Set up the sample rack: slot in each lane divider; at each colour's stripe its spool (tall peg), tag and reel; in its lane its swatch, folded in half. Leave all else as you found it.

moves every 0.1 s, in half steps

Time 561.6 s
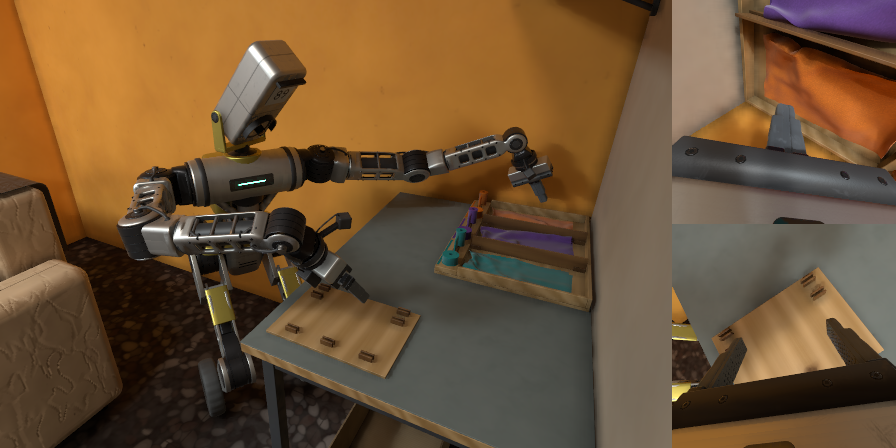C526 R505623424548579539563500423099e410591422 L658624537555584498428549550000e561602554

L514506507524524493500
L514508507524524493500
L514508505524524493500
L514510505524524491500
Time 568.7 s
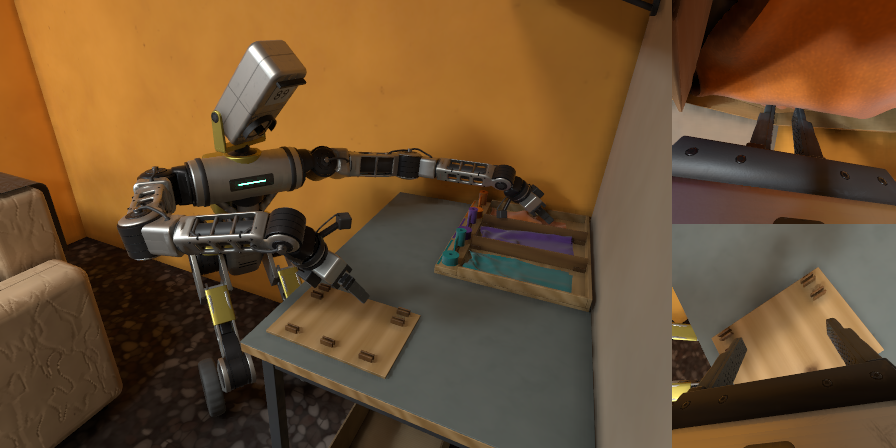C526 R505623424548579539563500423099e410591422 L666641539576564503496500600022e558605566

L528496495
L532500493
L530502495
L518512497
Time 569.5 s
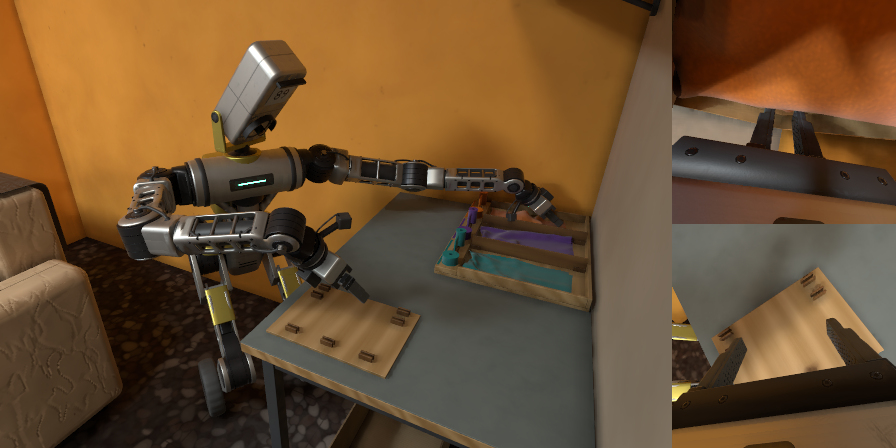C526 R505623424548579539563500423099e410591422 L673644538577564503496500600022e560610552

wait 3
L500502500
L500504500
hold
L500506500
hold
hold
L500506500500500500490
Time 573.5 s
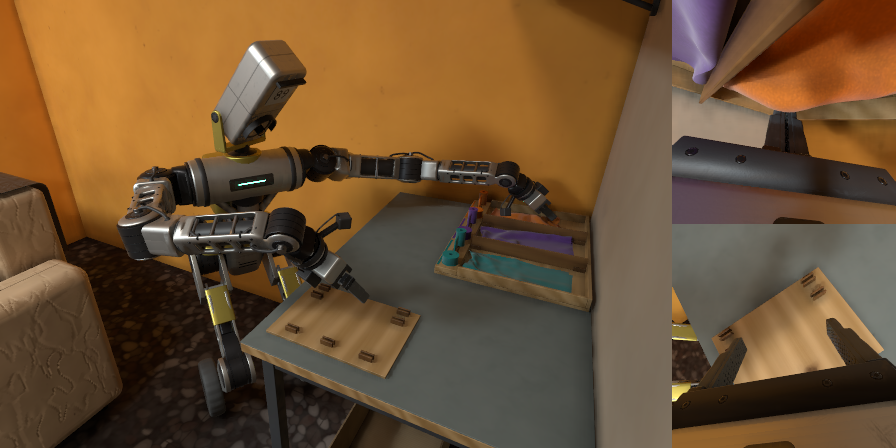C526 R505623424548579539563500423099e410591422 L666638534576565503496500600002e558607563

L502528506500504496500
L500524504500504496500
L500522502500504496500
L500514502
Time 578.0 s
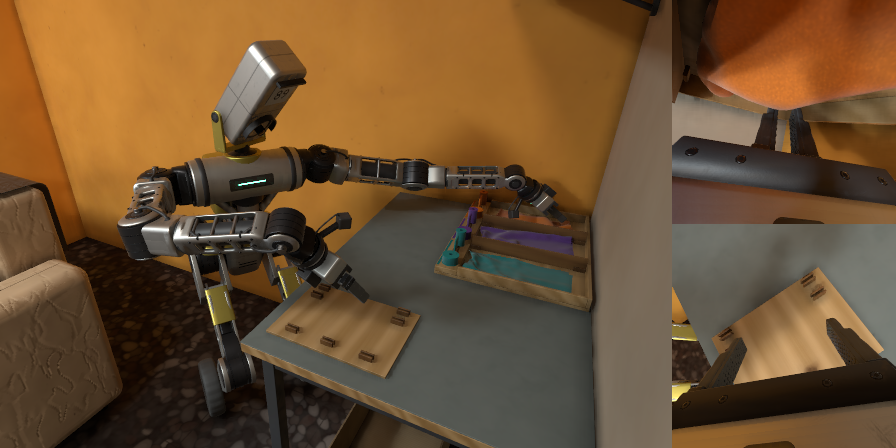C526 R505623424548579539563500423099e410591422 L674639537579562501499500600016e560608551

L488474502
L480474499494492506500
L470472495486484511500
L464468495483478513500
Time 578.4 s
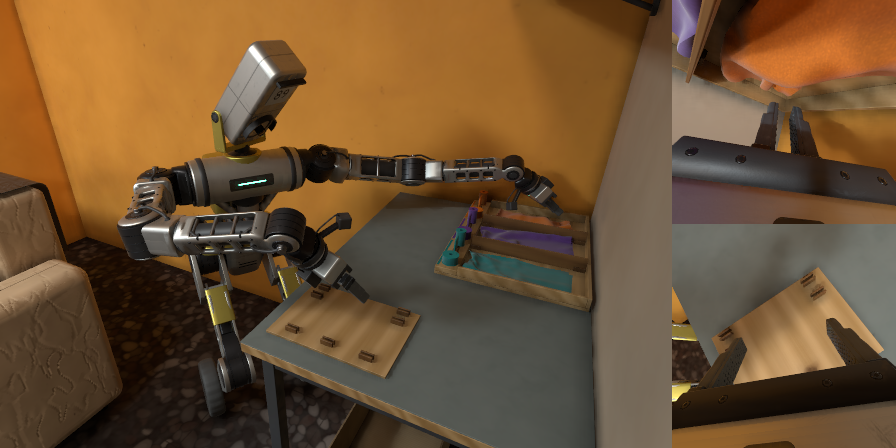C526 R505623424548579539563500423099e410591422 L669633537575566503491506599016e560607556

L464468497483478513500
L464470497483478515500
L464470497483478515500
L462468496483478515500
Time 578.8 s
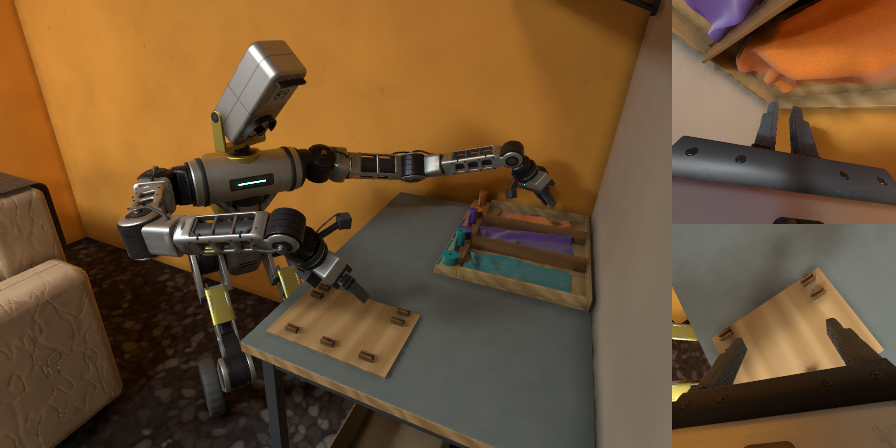C526 R505623424547579539563500423099e410591422 L661626536567574506473516595016e560605559

L462468498483480515500
L462468498483480515500
L466472497485480513500
L478482497490486508500
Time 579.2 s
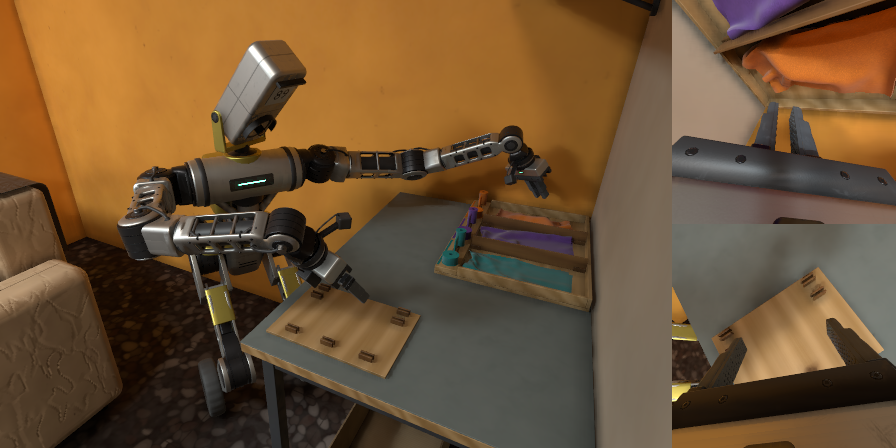C526 R505623424548579539563500423099e410591422 L654620535559581506458524588016e560602558

hold
L500500502500500502500
hold
hold
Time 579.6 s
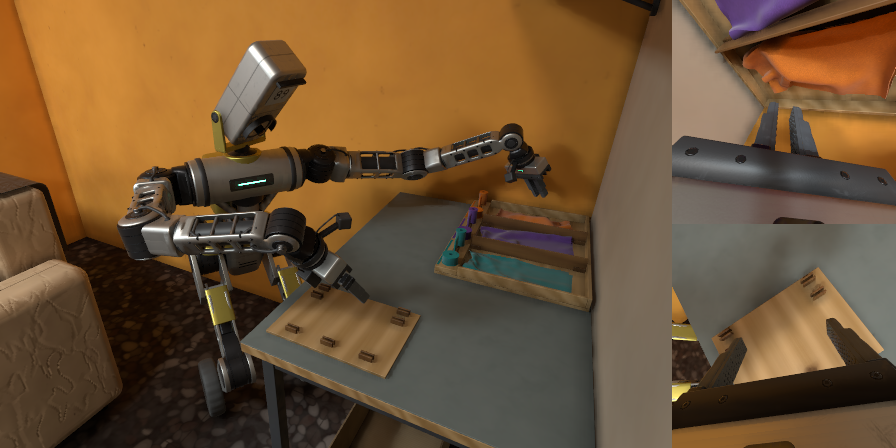C526 R505623424548579539563500423099e410591422 L653619535558581506457524587016e560602558

L486510509496490508530
L471518521491480518500
L463518529489476520500
L459516530489476522500
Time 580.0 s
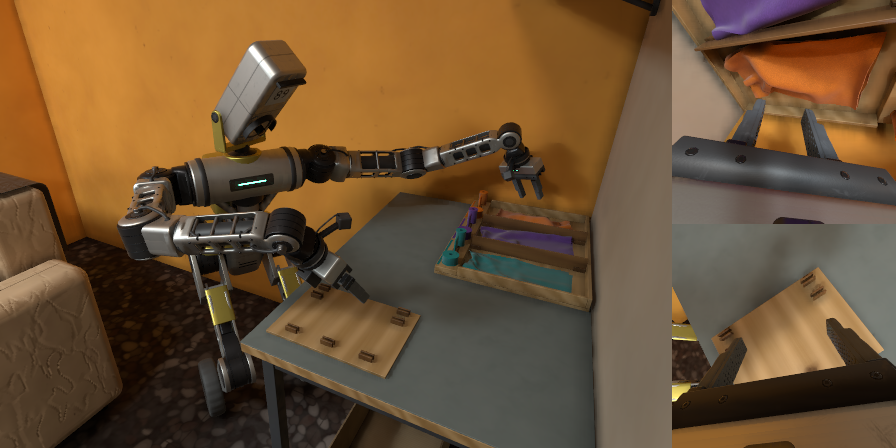C526 R505623424548579539563500423099e410591422 L647623540547588508443524579046e560602560

L461516530489476522500
L463520529489476522500
L463522529489476522500
L463522529491476522500
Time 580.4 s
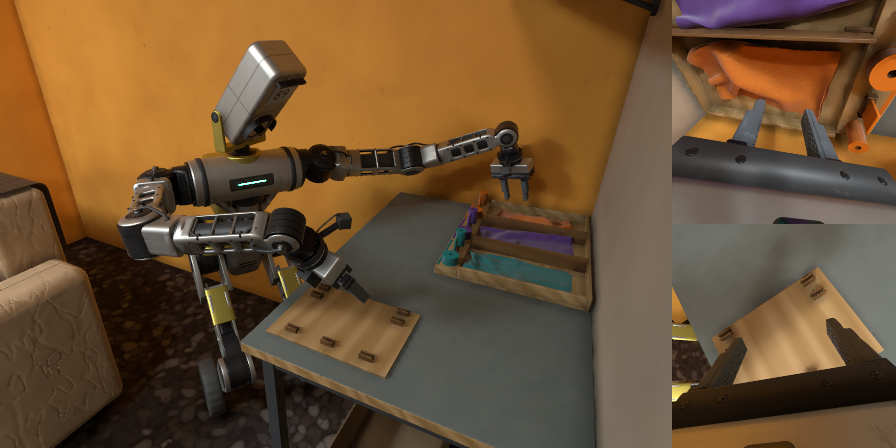C526 R505623424548579539563500423099e410591422 L639627546531595508426519565046e559601564

L469534525495476522500
L475548521497478522500
L479556517499478520500
L479552517501480518500
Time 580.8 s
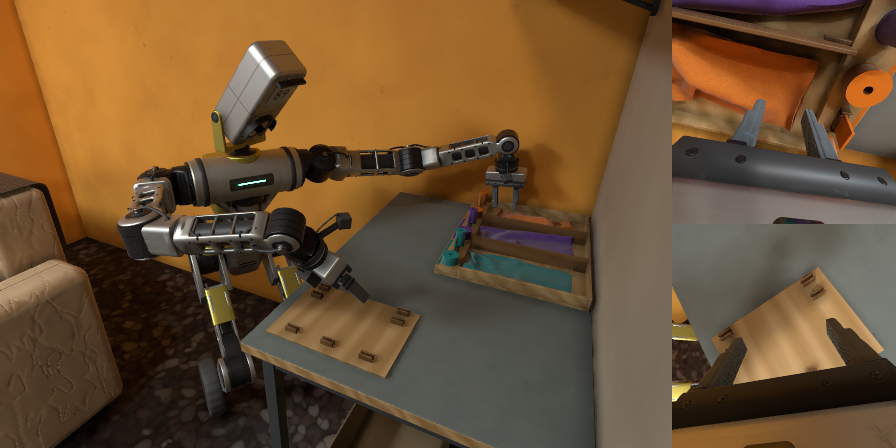C526 R505623424548579539563500423099e410591422 L634637550515598510414508551046e559602564

L488532510502488512500
L496510504
hold
hold
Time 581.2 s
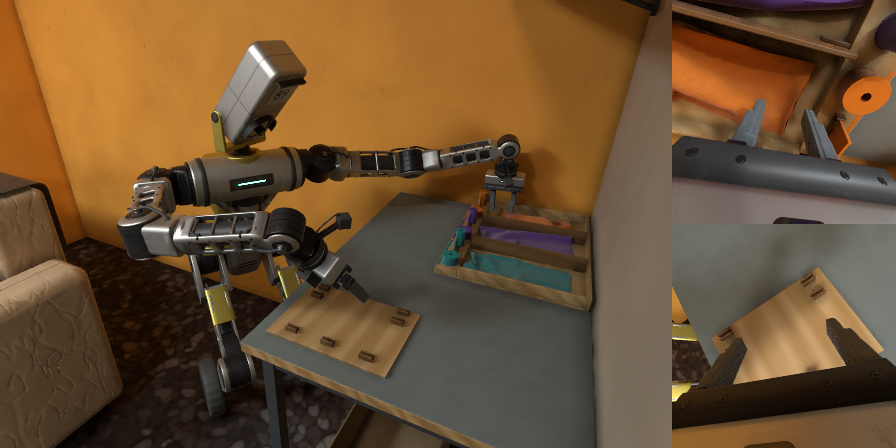C526 R505623424548579539563500423099e410591422 L633640551511599510412505548046e559603563

L500508502500500500491
L498514504
L498516504
L498516502
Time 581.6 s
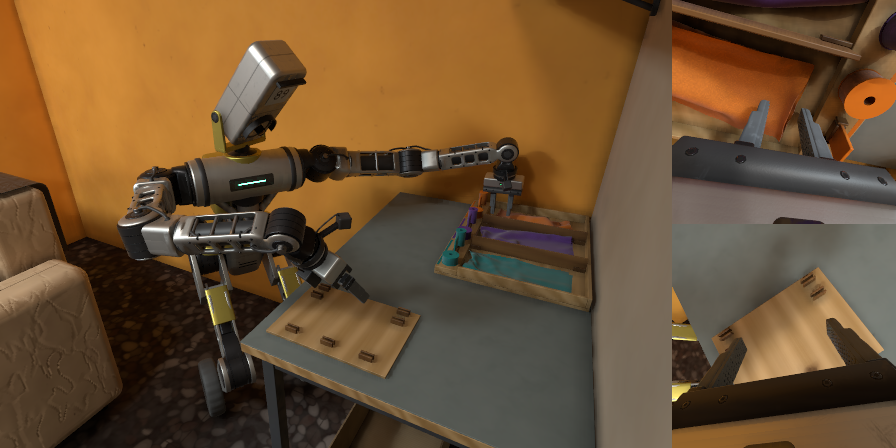C526 R505623424548579539563500423099e410591422 L632642552511599510412505548037e558603565

L498518500
L498518500
L498512502
hold
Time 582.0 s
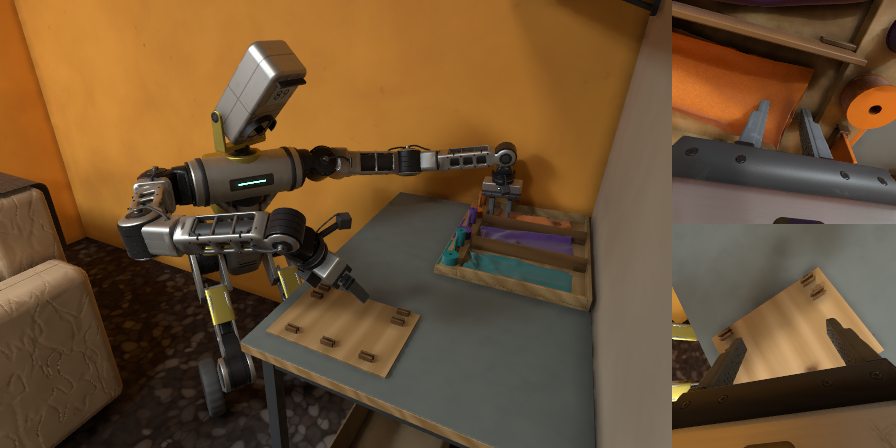C526 R505623424548579539563500423099e410591422 L632645552511599510412505548037e558603567

L500500500
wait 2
L500504500
L500506500
L500508500
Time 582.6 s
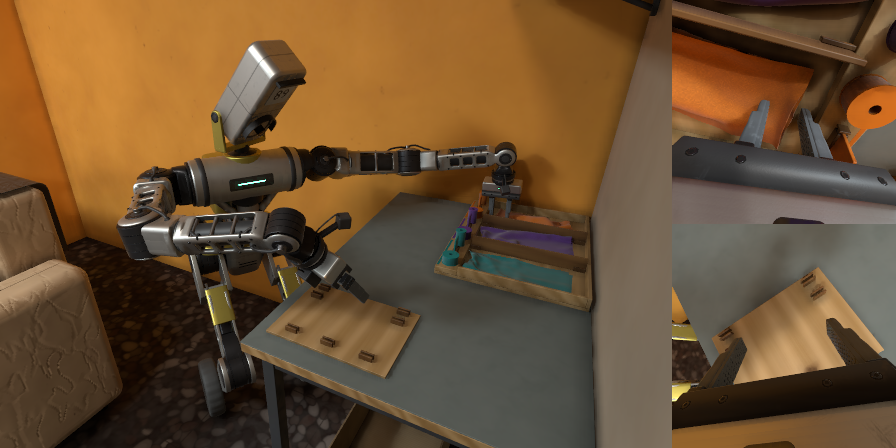C526 R505623424548579539563500423099e410591422 L632645552511599510412505548037e558603567

L500510500
hold
hold
hold
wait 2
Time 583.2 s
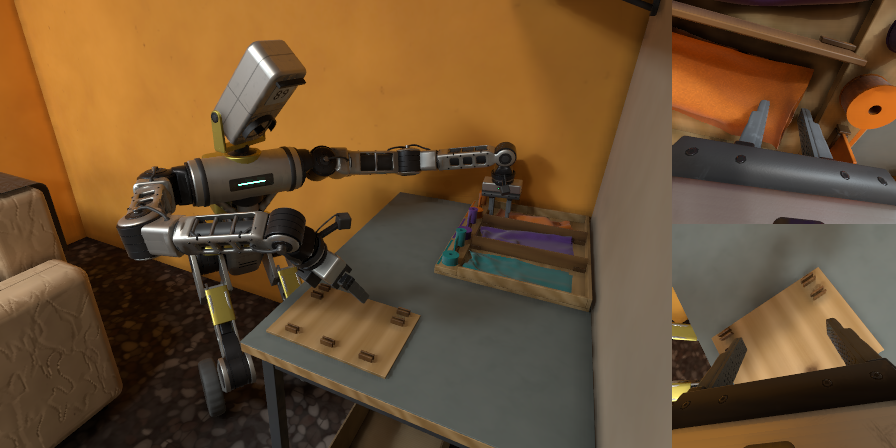C526 R505623424548579539563500423099e410591422 L632646552511599510412505548036e558603567

L502508498500500502492
L506508496
L508508494
hold
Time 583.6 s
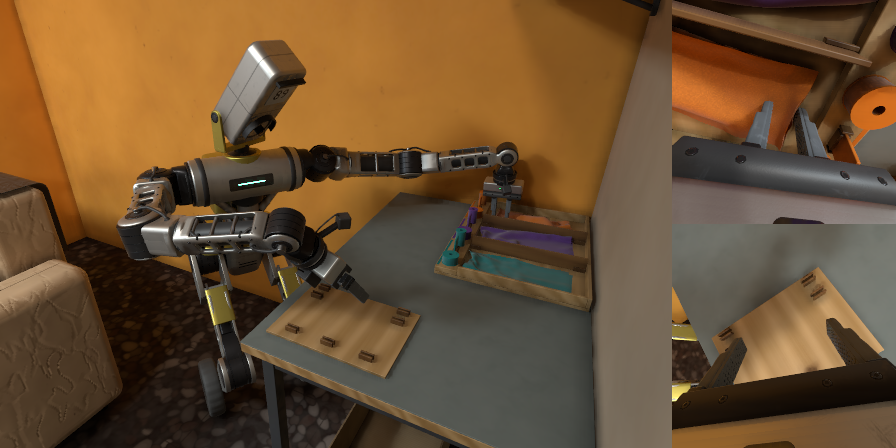C526 R505623424548579539563500423099e410591422 L633646552511599510412505548028e558604565

hold
hold
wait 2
L504508498500500500490
L506510496
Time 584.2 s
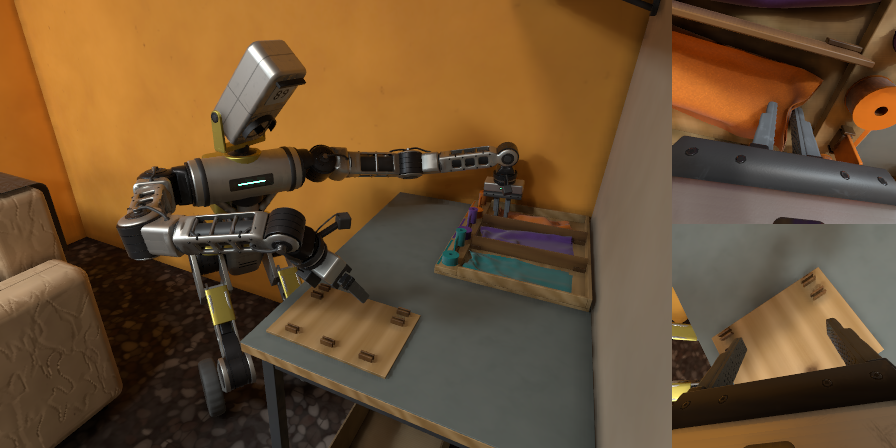C526 R505623424548579539563500423099e410591422 L633646551511599510412505548018e558604564

L506510496
hold
hold
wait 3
L502510498500500500492
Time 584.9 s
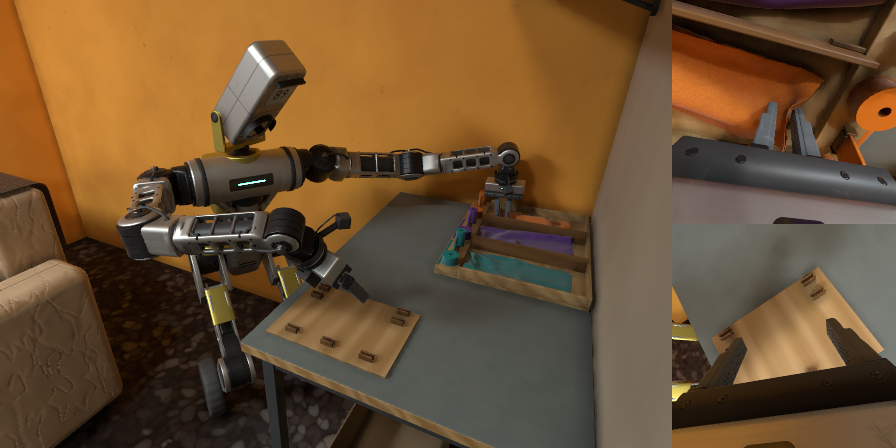C526 R505623424548579539563500423099e410591422 L634646551511599510412505548018e559605562

L506508496
L508508494502500500492
hold
hold
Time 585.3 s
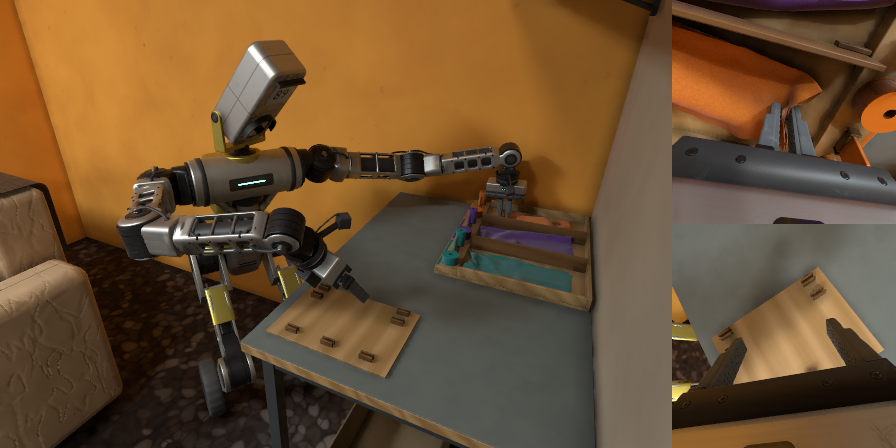C526 R505623424548579539563500423099e410591422 L635645551512599510412505548011e559605560

L500510500500502502500
hold
hold
hold
L502508498500500500494
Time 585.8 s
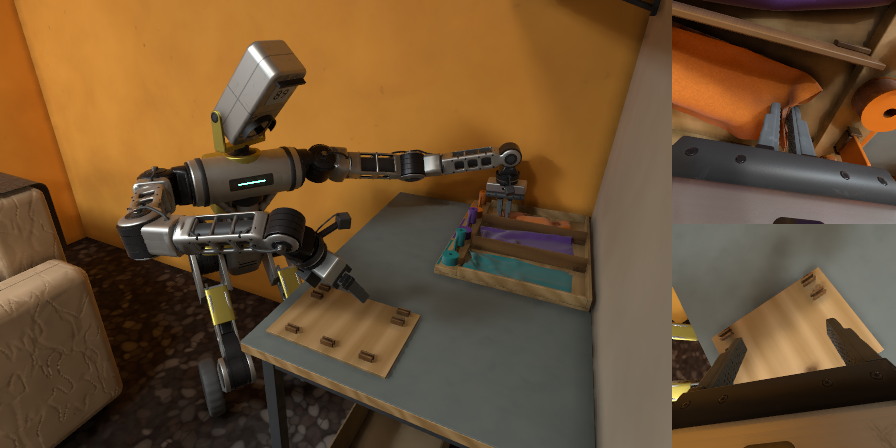C526 R505623424548579539563500423099e410591422 L635646551511599510413505548011e559605560

L504506496500500500494
L506506496
L504506498502500502500
hold
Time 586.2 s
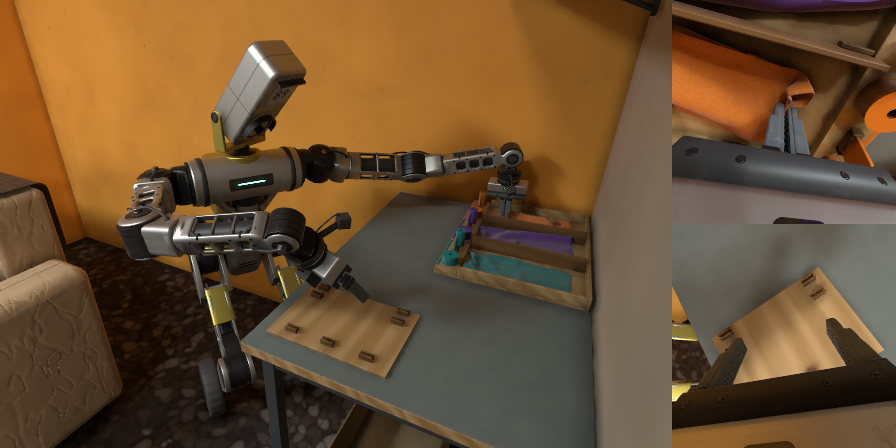C526 R505623424548579539563500423099e410591422 L636645550511599510412505548003e560604558

hold
hold
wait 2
L504500500496500494500
L506492500492500488500
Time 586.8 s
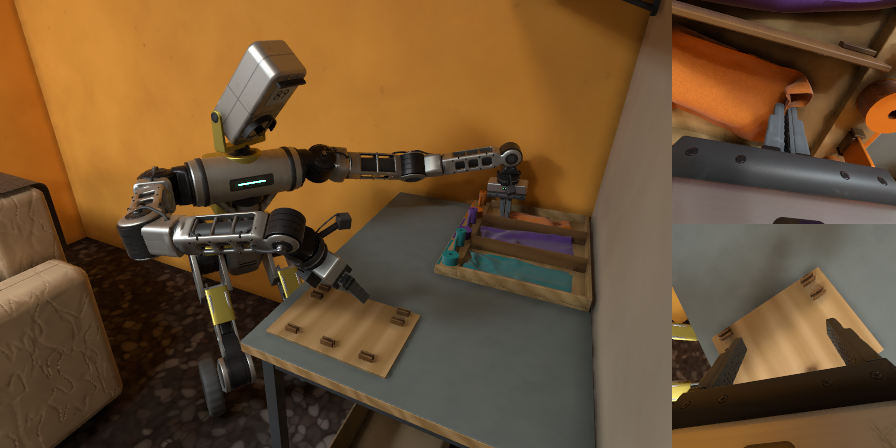C526 R505623424548579539563500423099e410591422 L636645550514599508413508548003e560605560

L506488504493498484500
L504482498493500486500e484458559
L506474490493502486500e484420549
L511466486493500484500e485408533
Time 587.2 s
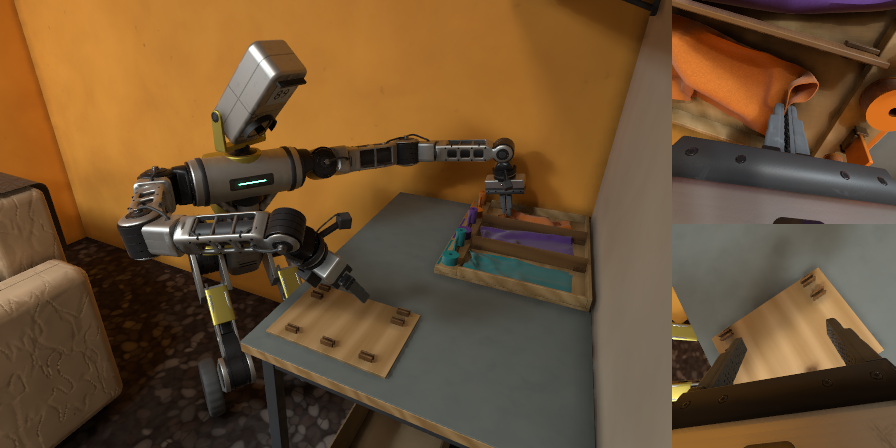C526 R505623424548579539563500423099e410591422 L637641549525597504414521547003e556596571

L512460488491500484500e485426521
L514460493491500484500e487452516
L516458495491500484500e487466516
L516458495491500484500
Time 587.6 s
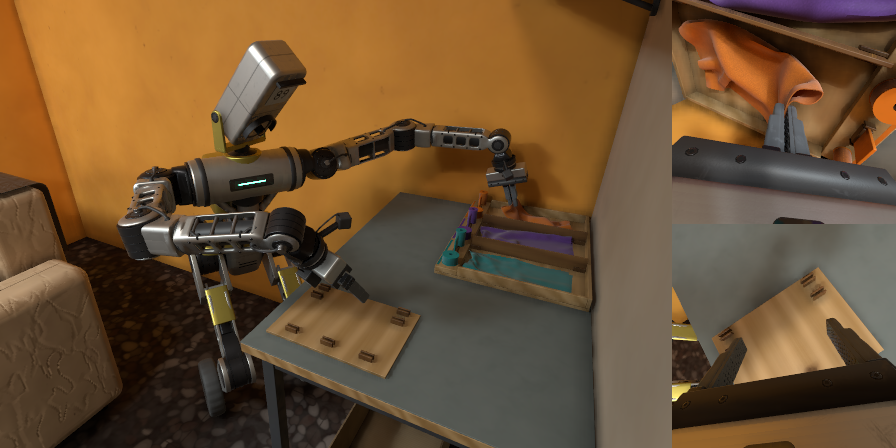C526 R505623424548579539563500423099e410591422 L640632547537593498418534545003e553583575

L520454489491500482500
L525448483489500480500
L529442481489500478500
L529442481487500477500
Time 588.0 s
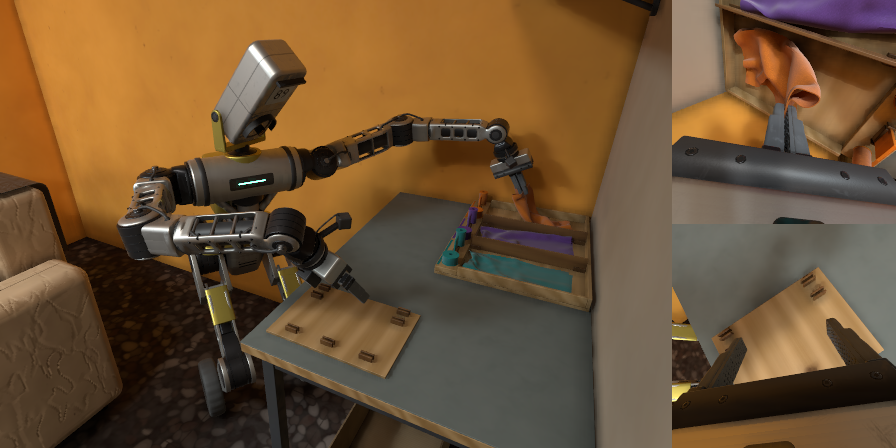C526 R505623424548579539563500423099e410591422 L646620544551586490424550542003e552580577

L531440483487500477500
L531436485489500478500
L529438483489500480500
L529444483491500482500
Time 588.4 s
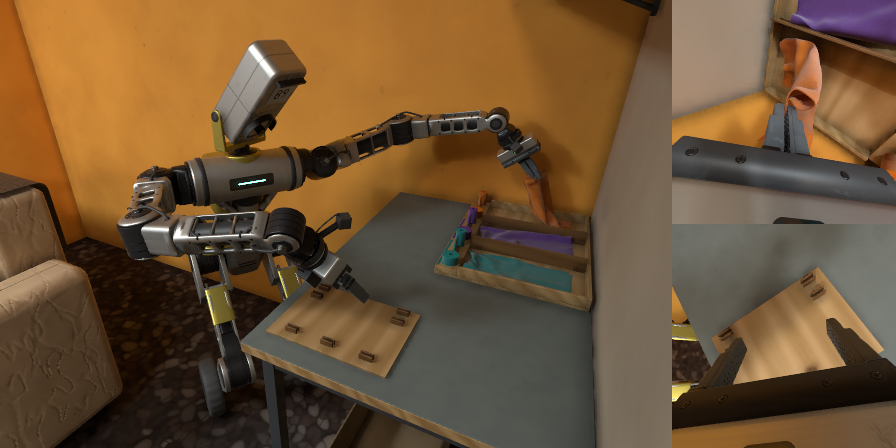C526 R505623424548579539563500423099e410591422 L652607540563576483433564537003e552579577

L527446481491500484500e505492486
L525444481491500484500
L525440481491500484500
L525440481491500484500
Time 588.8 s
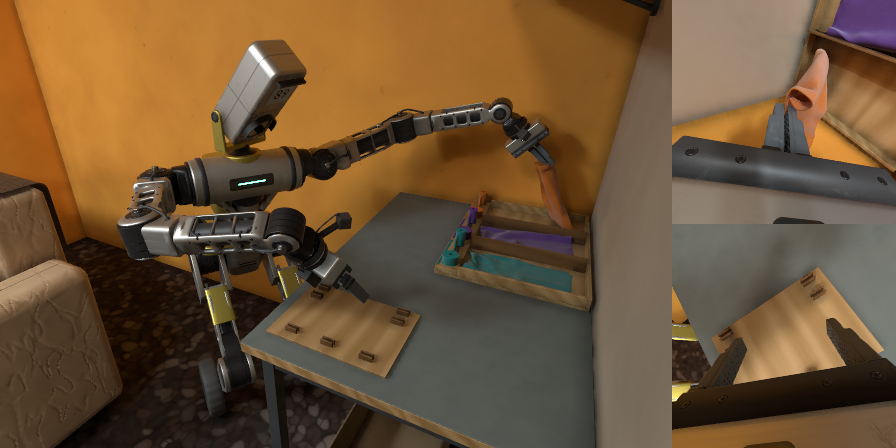C526 R505623424548579539563500423099e410591422 L657595537572566479441574532003e553577574

L517444487492500488500
L506444492494500490500
L498444494496500492500
L494444494496500494500
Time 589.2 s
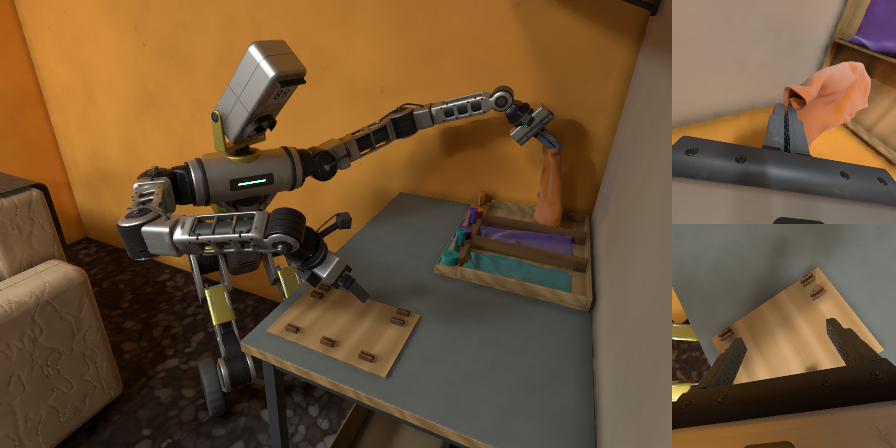C526 R505623424548579539563500423099e410591422 L659583535576560476446579529003e552572571

L492446494498500496500
L492452494498500496500
L496468496498500496500
L498488500
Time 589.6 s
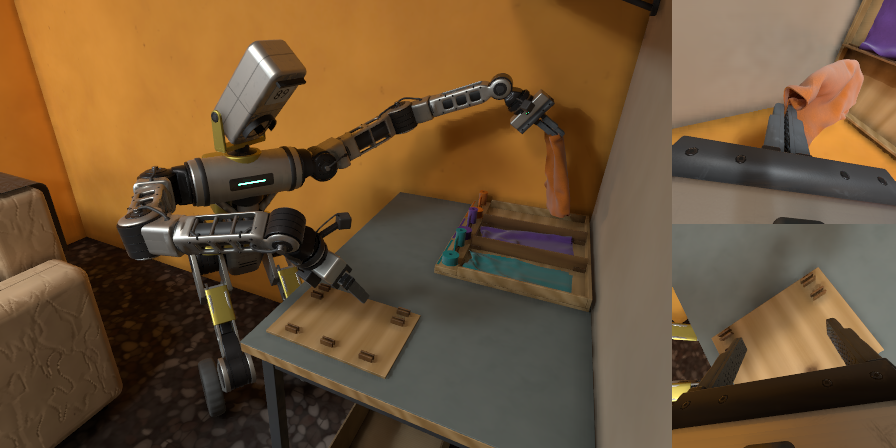C526 R505623424548579539563500423099e410591422 L657574534578558476448581528003e551568570

L500498500
hold
hold
hold
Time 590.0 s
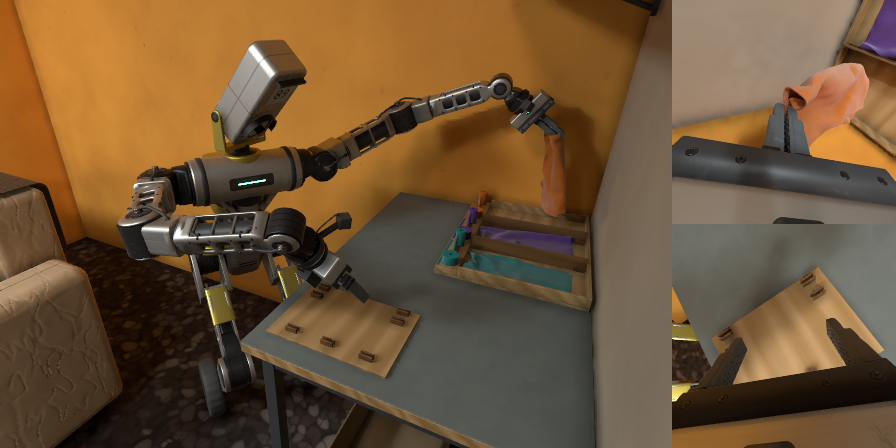C526 R505623424548579539563500423099e410591422 L657574534578558476449581528003e551568570

hold
hold
hold
hold
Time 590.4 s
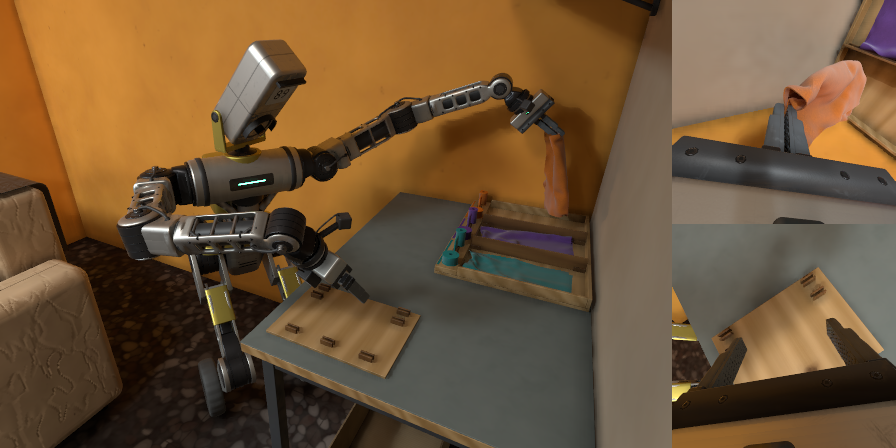C526 R505623424548579539563500423099e410591422 L657574534578558476449581528003e551568570

hold
hold
hold
hold
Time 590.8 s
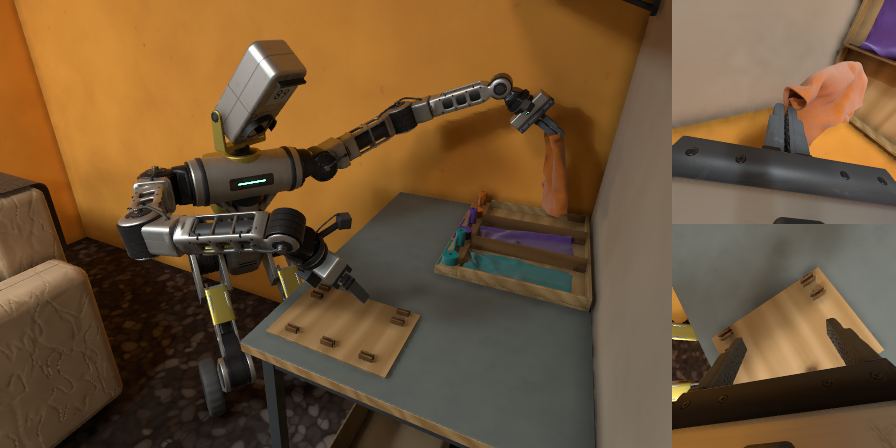C526 R505623424548579539563500423099e410591422 L657574534578558476449581528003e551568570

hold
hold
hold
hold
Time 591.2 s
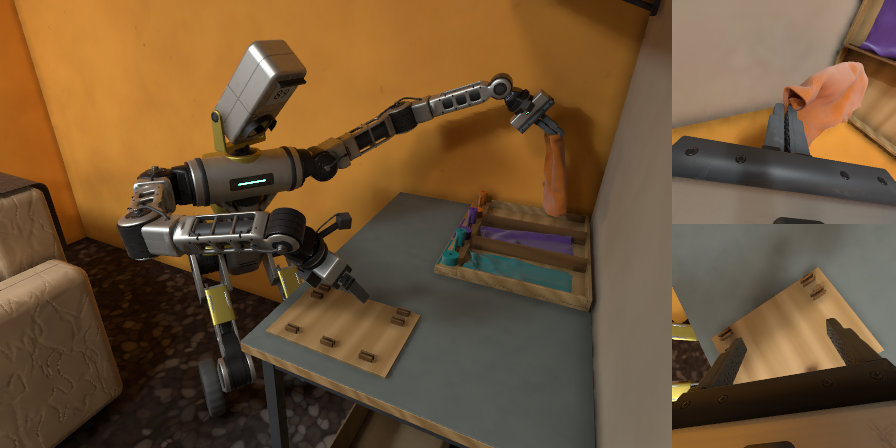C526 R505623424548579539563500423099e410591422 L657574534578558476449581528003e551568570

hold
hold
hold
hold
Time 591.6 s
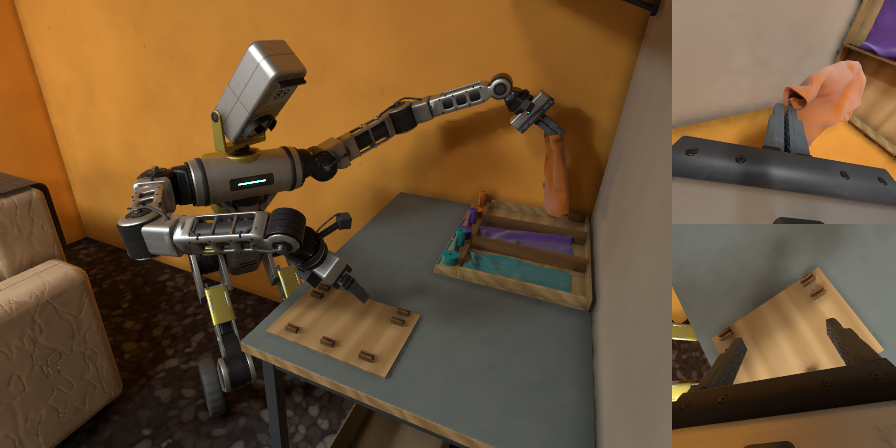C526 R505623424548579539563500423099e410591422 L657574534578558476449581528003e551568570

hold
hold
hold
hold
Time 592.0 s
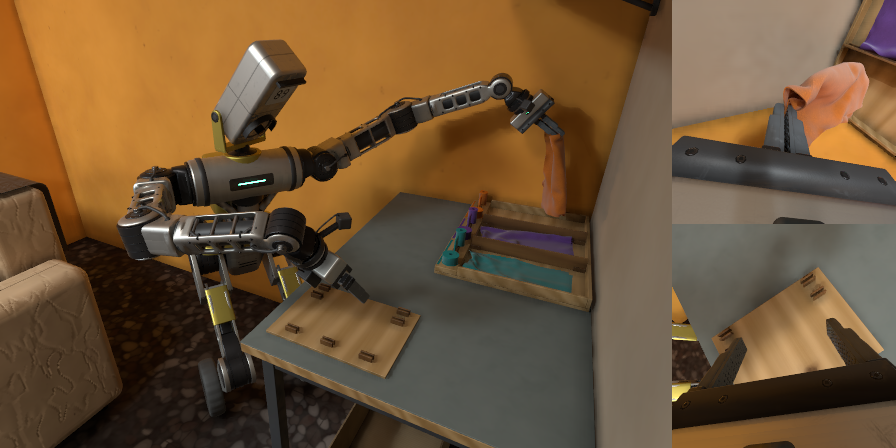C526 R505623424548579539563500423099e410591422 L657574534578558476449581528003e551568570

L490478502
L480454503
L474442501
L472448501
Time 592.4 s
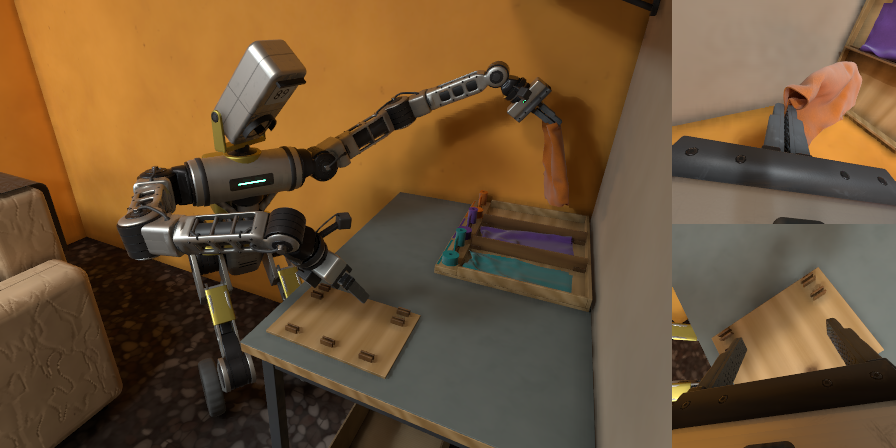C526 R505623424548579539563500423099e410591422 L653565534578558476449581528003e549565570

L458468498494494506500
L442484498487490514500e477488533
L436494497485488515500
L436496499485488515500
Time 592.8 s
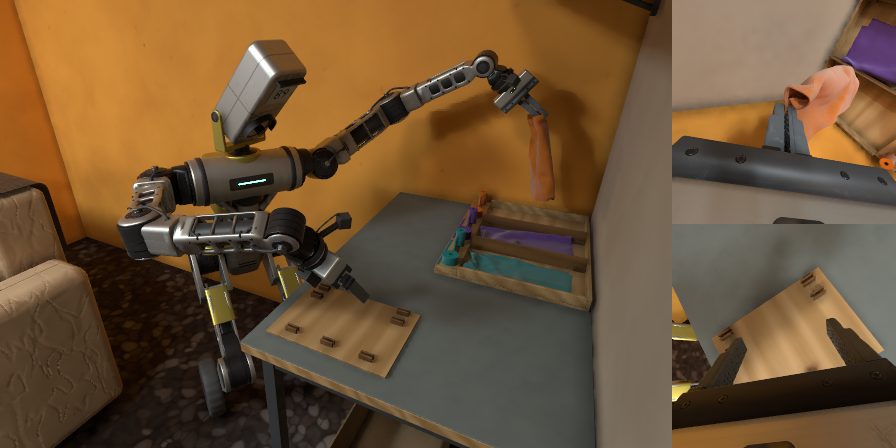C526 R505623424548579539563500423099e410591422 L641562533575562476440578517003e545562576

L434498499485488515500
L432498499485488517500
L432498497485488517500
L434498495485488517500
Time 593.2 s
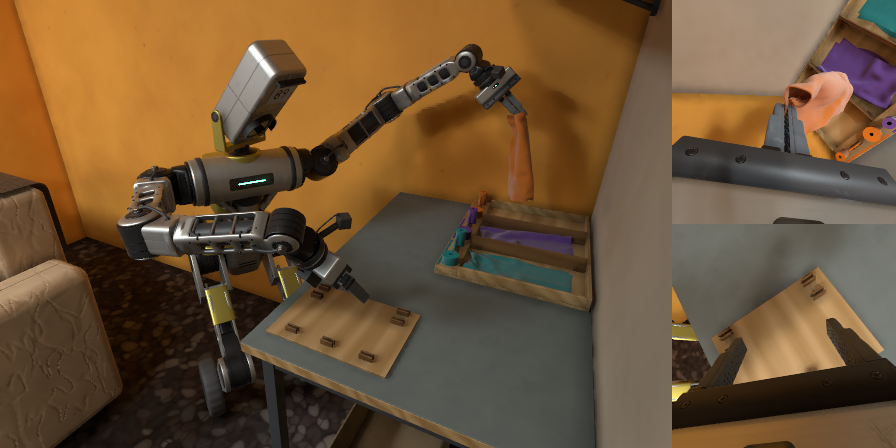C526 R505623424547579539563500423099e410591422 L626561533569568475431572503003e541563583

L438500491485484517500e479488517
L440504490485480519500e480482511
L442504490487480519500
L442504490487480519500
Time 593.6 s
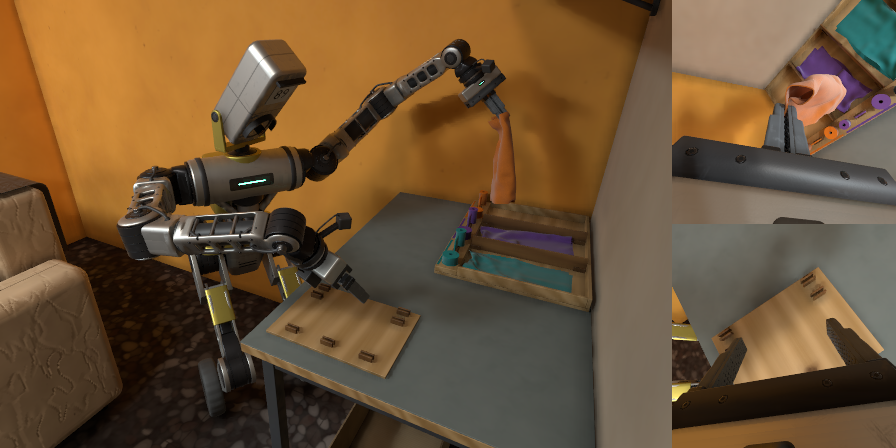C526 R505623424547579539563500423099e410591422 L614562531563574477423562485003e537560586

L444504490485478521500
L446506492485478521500
L446506492485478519500
L444506488485478519500
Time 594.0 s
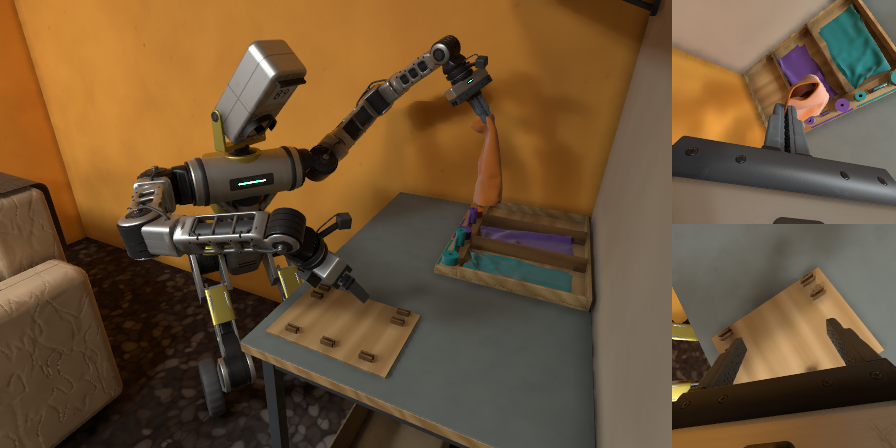C526 R505623424547579539563500423099e410591422 L602563529556580479419547465003e534558588

L442506488485478519500
L440506488487478519500
L440506490487478519500e482486505
L444508490485478519500e482488505
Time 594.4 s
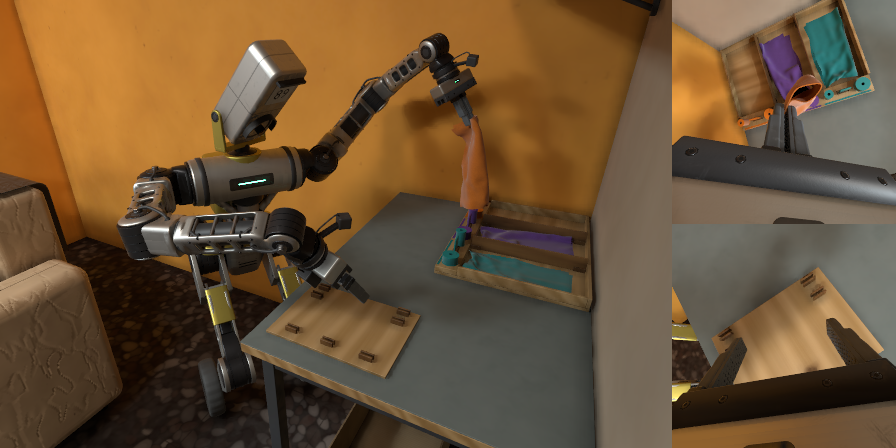C526 R505623424548579539563500423099e410591422 L589564526548585479421531448003e530556589

L450516494487478519500
L452524496491476518500
L454528498495476516500
L454530500495476516500
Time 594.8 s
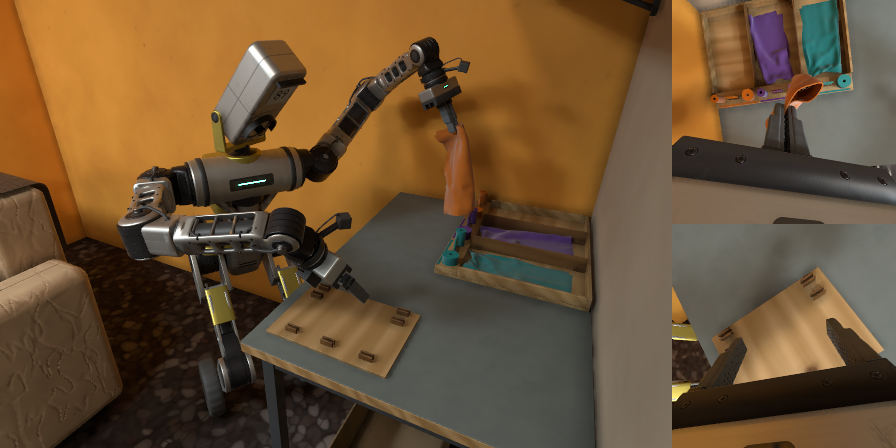C526 R505623424548579539563500423099e410591422 L579569525541589481428518433003e527555591

L454532500495474516500
L454530498495474516500
L454528500493476518500
L454528502493476518500
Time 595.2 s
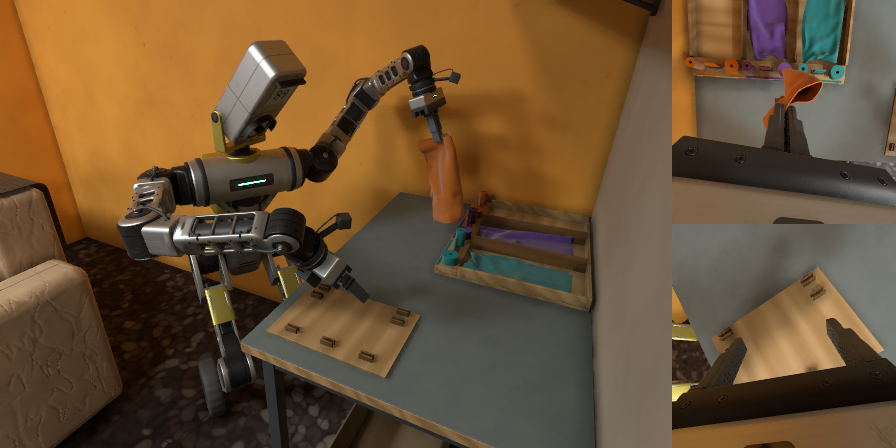C526 R505623424548579539563500423099e410591422 L569576525533593484441507419003e524555593

L452526502495476516500
L456524500495476514500
L472516499498486510500
hold
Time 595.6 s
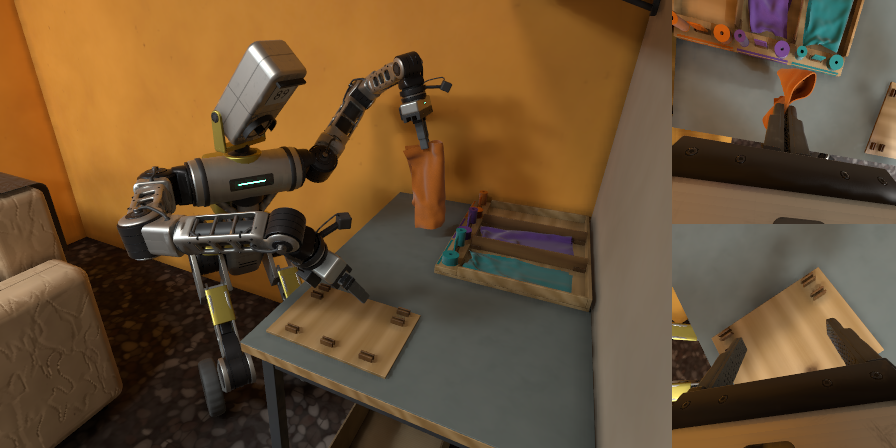C526 R505623424548579539563500423099e410591422 L561580525527595486452501412003e521555595

hold
hold
hold
hold
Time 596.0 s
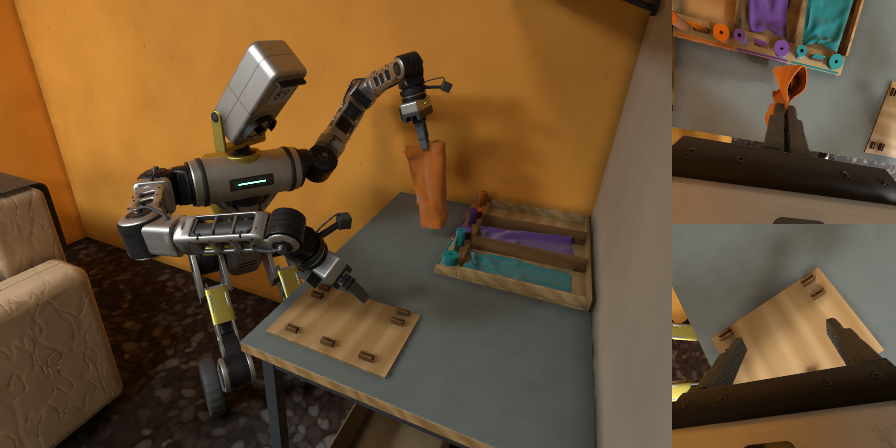C526 R505623424548579539563500423099e410591422 L561580525527595486452501412003e521555595

hold
hold
hold
hold
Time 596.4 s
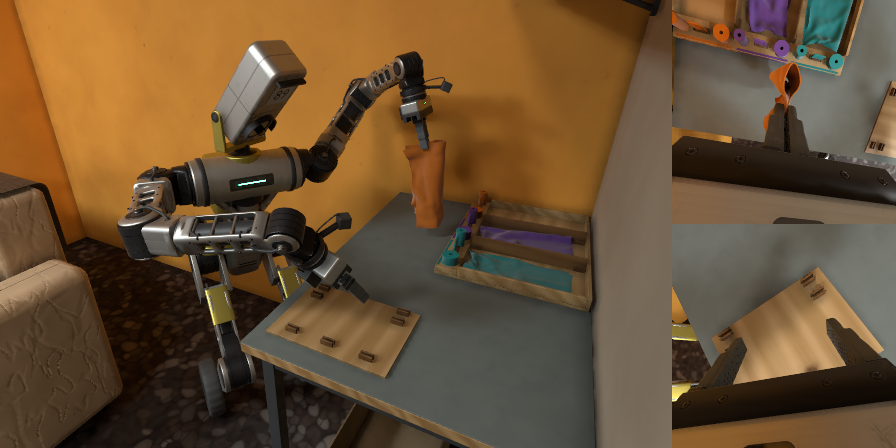C526 R505623424548579539563500423099e410591422 L561580525527595486452501412003e521555595

hold
hold
hold
hold
